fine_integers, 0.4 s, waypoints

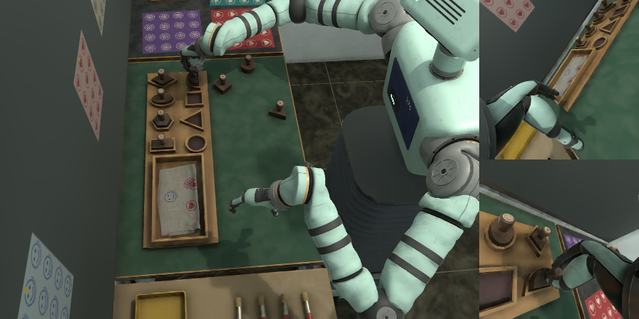R 612 -356 70, 0 0 -100, 71 -71 0, 15, tips 13 24 104, 18 51 105, 4 53 105. L 473 173 137, 0 0 -100, -97 26 0, 81, tips 13 10 103, 18 -89 104, 3 -90 106. Base. Camera 581 623 1095, -7 -53 -85, -100 9 3
61170,-35623,6967,-29013,-11981,-57,1503,1326,2429,10448,1768,5106,10528,355,5278,10523,47277,17324,13726,-19073,24888,24,8060,1264,1035,10308,1765,-8932,10415,290,-8991,10558,0,0,0

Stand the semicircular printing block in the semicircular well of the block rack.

61127,-35565,6304,-29009,-11988,-50,23,1340,3756,10046,1706,4383,10216,430,4539,10231,47290,17328,13720,-19072,24888,19,8060,1265,1066,10381,1757,-8944,10411,296,-9009,10555,20,6,-1
